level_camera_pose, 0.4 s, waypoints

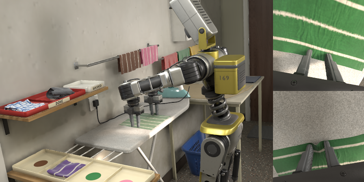R 53 620 1904, 0 100 0, 84 0 -54, 26. L -69 620 1718, 0 100 0, 85 0 -53, 30. Base. Camera 1513, -2 24 97, 99 10 0
R513655726500600500584500446026 L483655680500600500585500447030 B500500500

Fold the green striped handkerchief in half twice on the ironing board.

R513656726500600500584500446020 L483656680500600500585500447020
